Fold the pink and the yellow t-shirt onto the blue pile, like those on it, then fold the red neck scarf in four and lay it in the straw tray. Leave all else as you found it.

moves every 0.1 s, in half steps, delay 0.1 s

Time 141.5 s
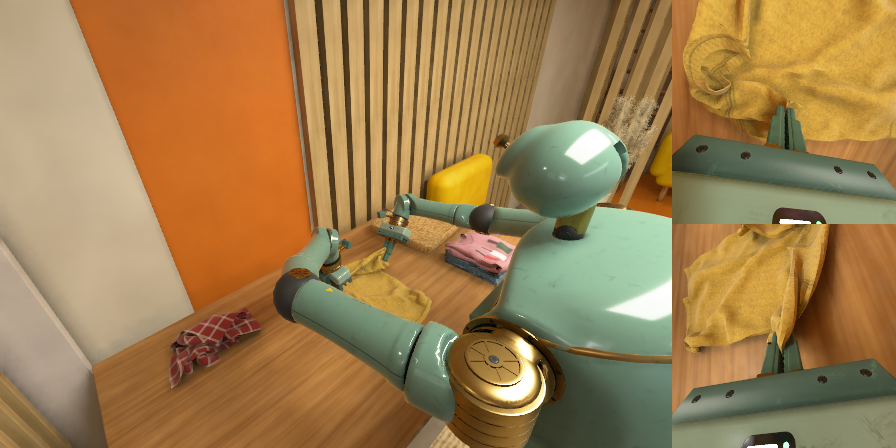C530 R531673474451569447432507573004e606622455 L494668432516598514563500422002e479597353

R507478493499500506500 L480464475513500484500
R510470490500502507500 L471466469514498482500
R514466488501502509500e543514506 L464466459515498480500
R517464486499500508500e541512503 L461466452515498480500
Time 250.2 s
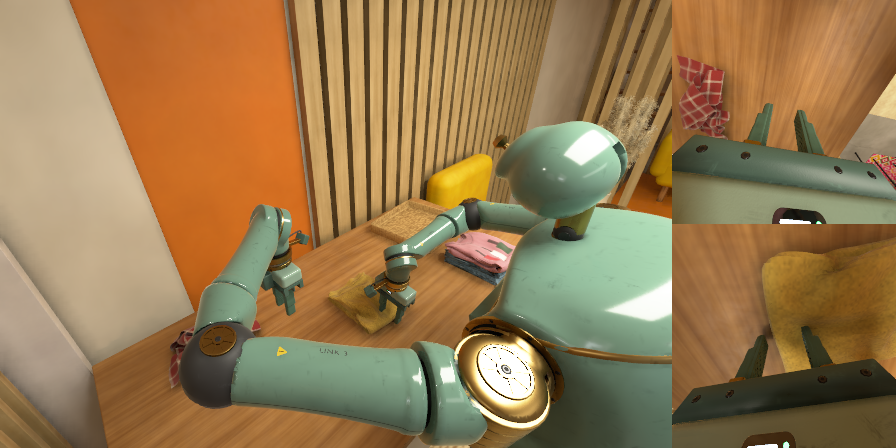C530 R530680416486599509430484569048e593615452 L465632383502600500566498425032e464581308

R498520501
hold
hold
hold
R498510501503500500492
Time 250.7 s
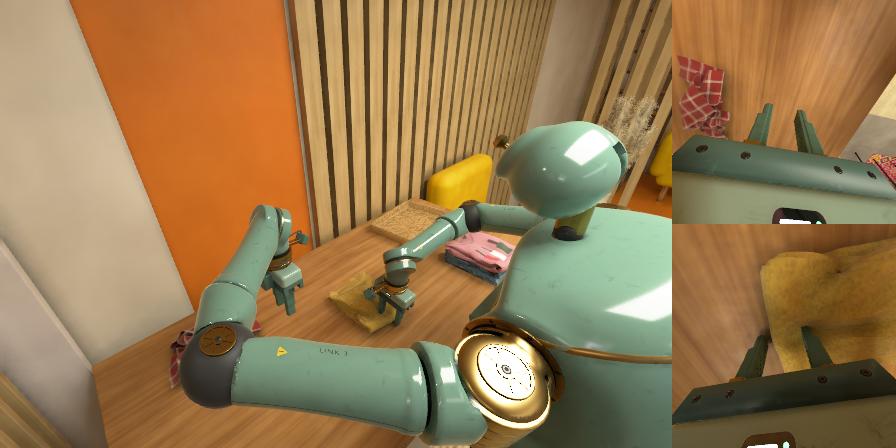C530 R530682416485599509430484569048e593617451 L465632383502600500566498425032e464581308

R495510503504500502487
R493510505504500502500
R495510503502500503494
R495510503503500505500e498490501
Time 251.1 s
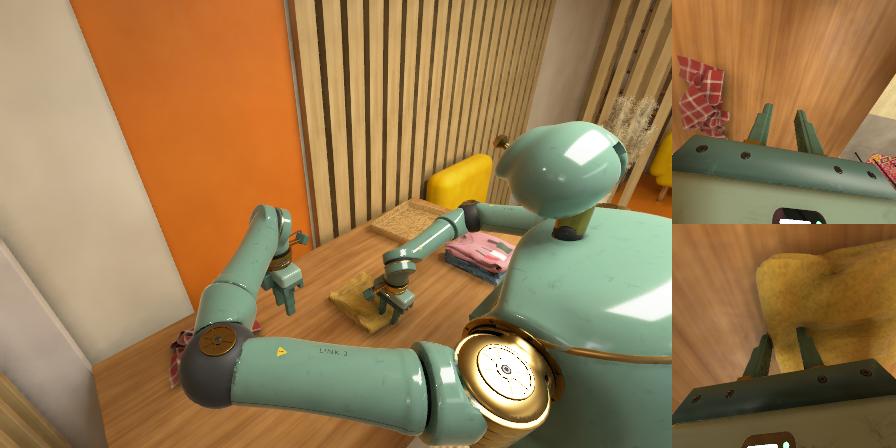C530 R529682417484598511430481569029e593617451 L465632383502600500566498425032e464581308

R497508502505500504495e497484502
R497508502505500504500e497486502
R497510502503498505494e497488502
R498510504506500505500e497488502
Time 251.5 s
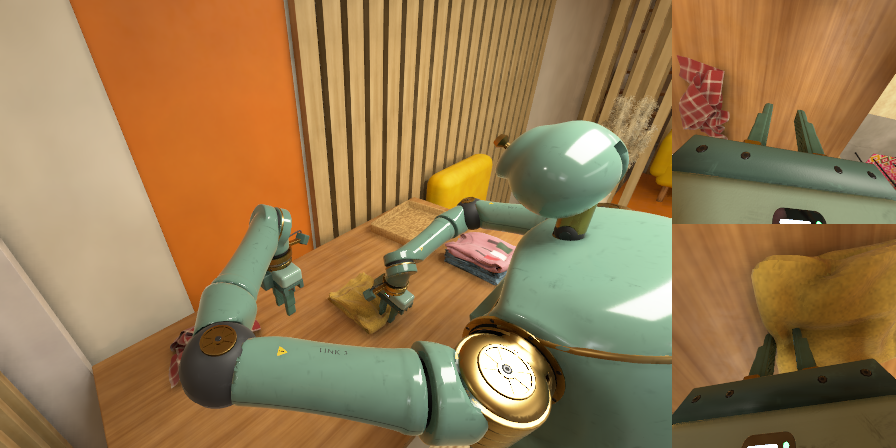C530 R528682417481597514431477568024e592614451 L465632383502600500566498425032e464581308

R498510504506500505497e496488501
R497508502506500505500e496488501
R497508502507500507495e496488501
R497510502507500507500e496488501
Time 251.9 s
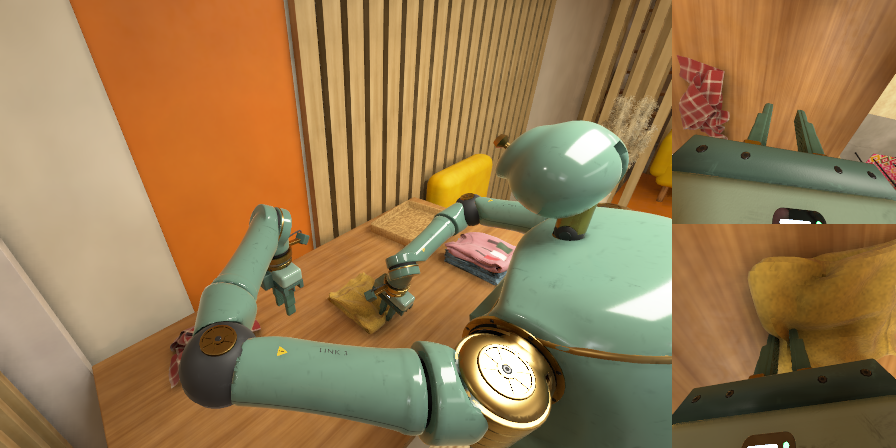C530 R527682418477595519432470566012e591610452 L465632383502600500566498425032e464581308

R497510502507500507495e494486499
R498510504507500507500e494486499
R500508503506500505500e496486501
R500508503505500504500e493486500
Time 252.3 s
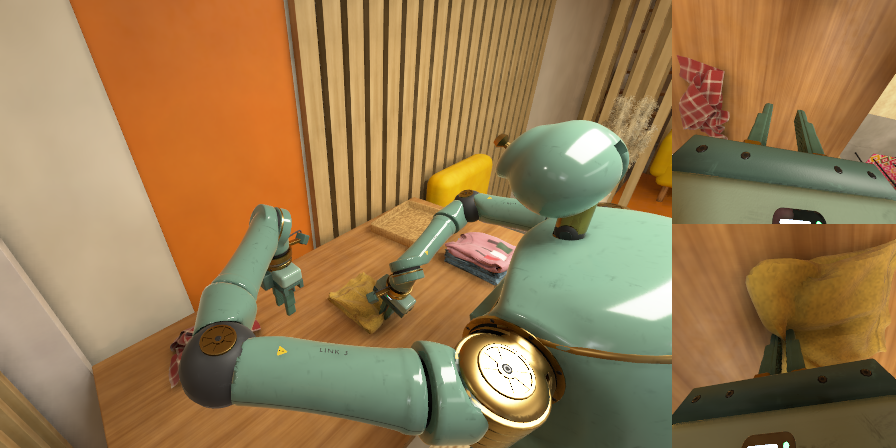C530 R526682419472593524433463565008e590608452 L465632383502600500566498425032e464580308

R500510503505500504500e494488499
Re497492500
R500508500501500502500
hold
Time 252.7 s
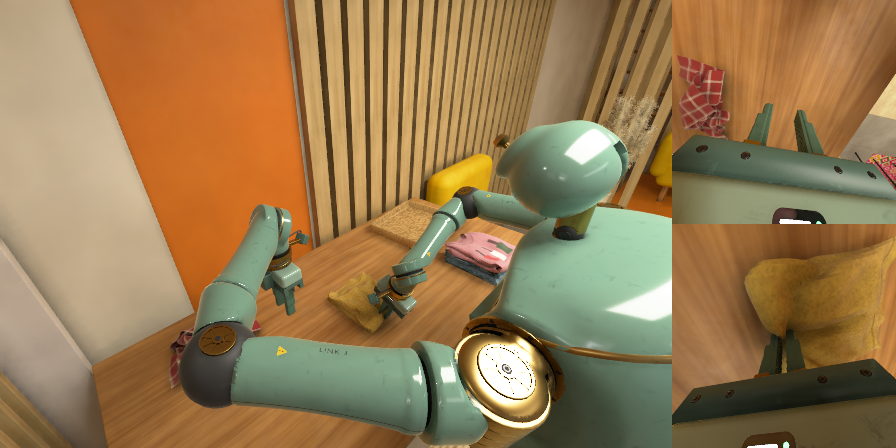C530 R526682420469591527434459564008e589605452 L466632383502600500566498425032e464581308

hold
R499492498498500497500
R496474501494500495500
R495466506494500495500
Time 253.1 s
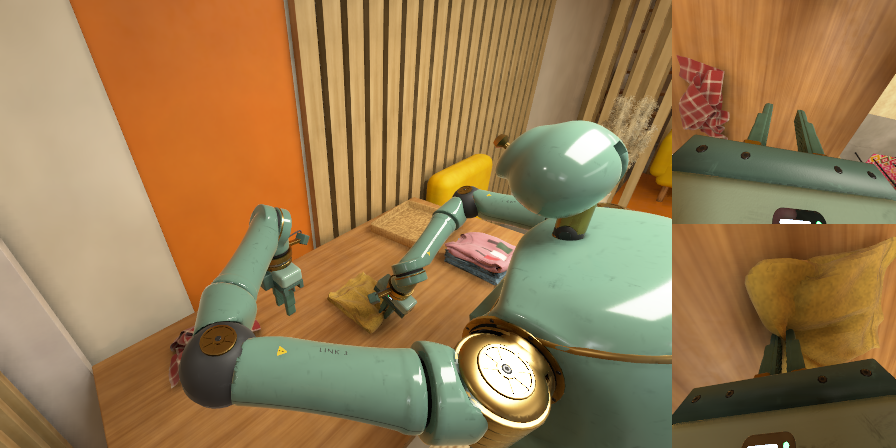C530 R525679420471592526434461564008e589603452 L465632383502600500566498425032e464581308

R495462511494500495500
R494458512494500495500
R490454514494500495500
R486450518493500493500
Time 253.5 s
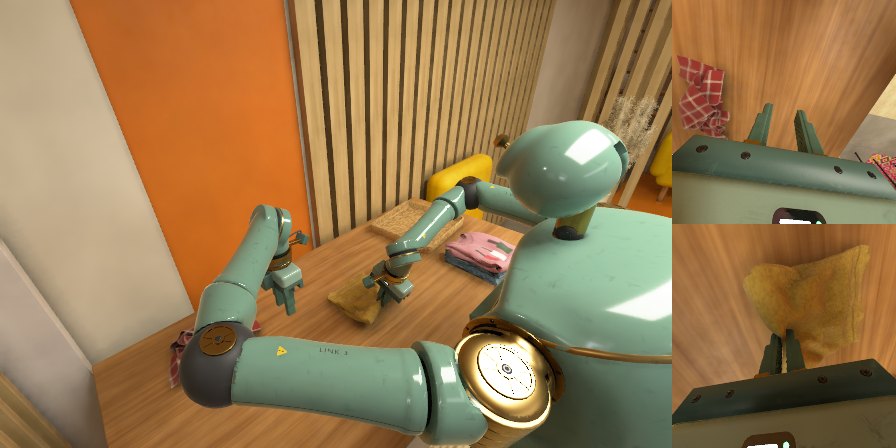C530 R524668422474594521432467566008e590596453 L465632383502600500566498425032e464581308

R482444523491500491500
R477436526491500491500
R472430527491500491500
R473430524491500491500
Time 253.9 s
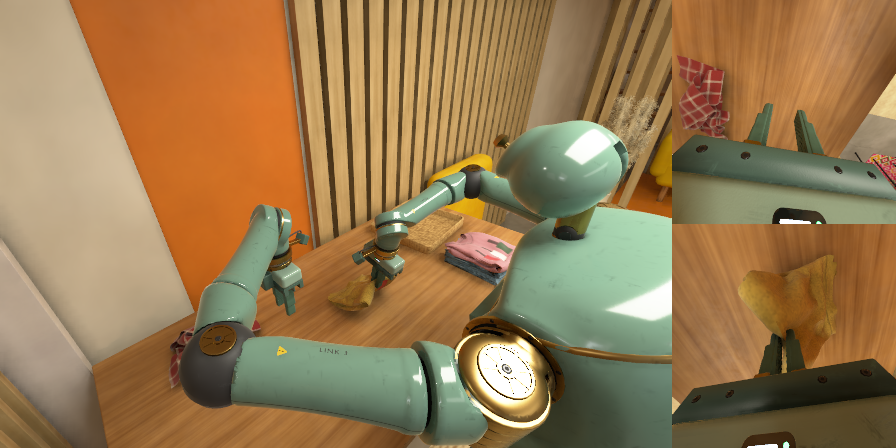C530 R520655427480597516431474567008e590589453 L465632383502600500566498425032e464581308

R477432523493500493500
R485438520493500493500
R491440519494500495500
R493444517494500495500
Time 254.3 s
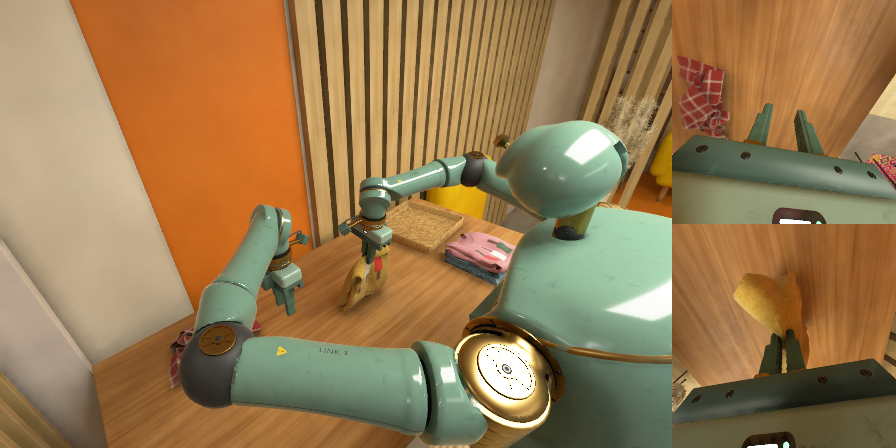C530 R515638432486599509429483569008e587579450 L465632383502600500566498425032e464581308

R496444518494500495500
R499446520494500495500
R502446520494500495500
R506448518494500495500
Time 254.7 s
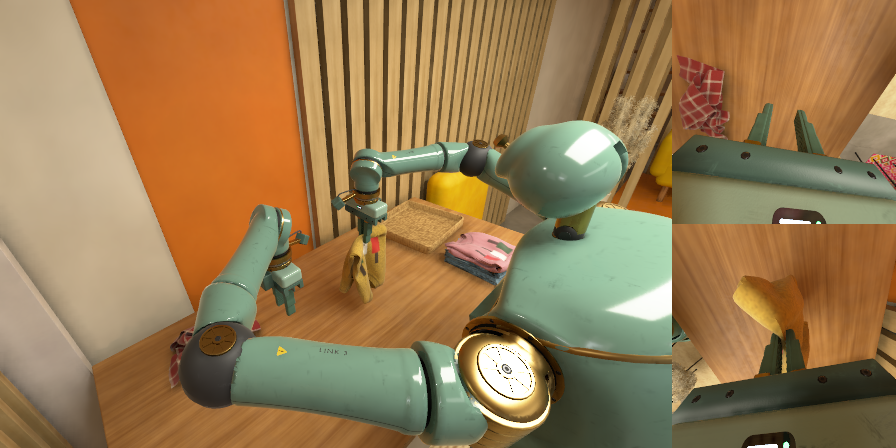C530 R514622436490599503429491569008e586569446 L465632383502600500566498425032e464581308

R508452514494500495500
R506474508
hold
hold
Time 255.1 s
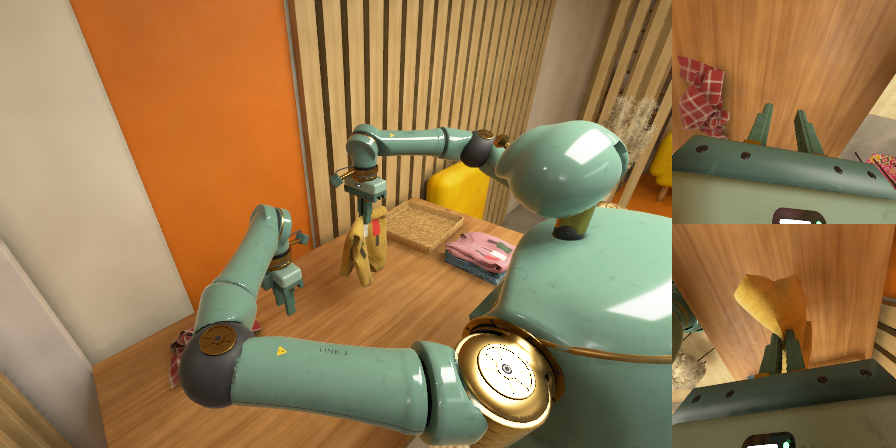C530 R515612439493600500428495569008e586564444 L465632383502600500566498425032e464581308

hold
hold
R502508499
hold
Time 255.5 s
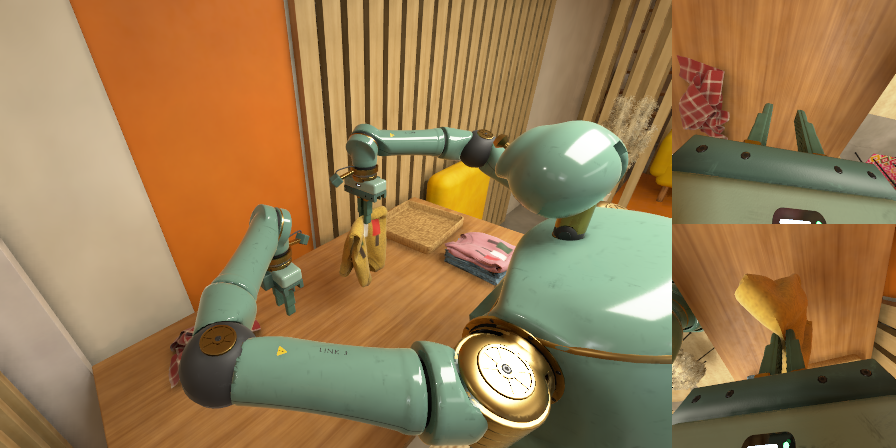C530 R515612439493600500428495570008e586564444 L465632383502600500566498425032e464581308

hold
hold
hold
hold
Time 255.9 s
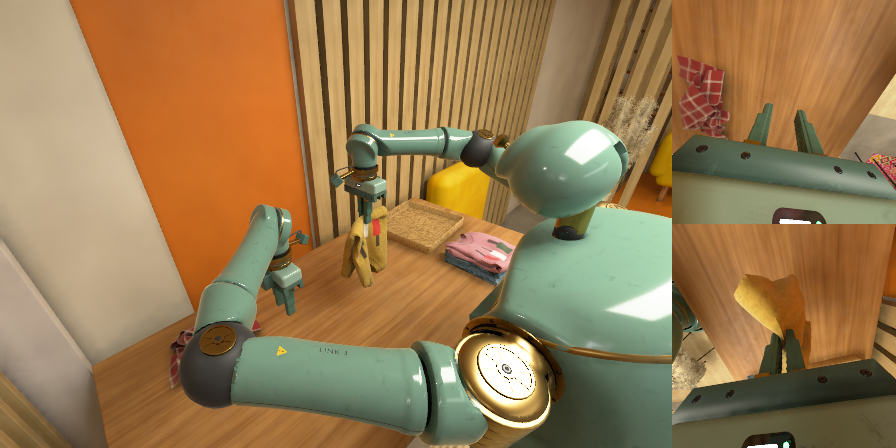C530 R515612439493600500428495570008e586564444 L465632383502600500566498425032e464581308

hold
hold
hold
hold
